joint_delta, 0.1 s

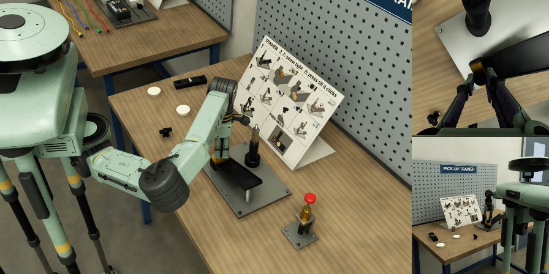R joints 56 111 -75 118 -65 93 68, 621 55 82, 0 0 -100, -4 -100 0, 23. Torso joints 603. Base. Camera 469 -876 1037, 8 72 -69, 99 -10 1

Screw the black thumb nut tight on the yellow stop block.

R500495501499496498790492 T501 B500500500
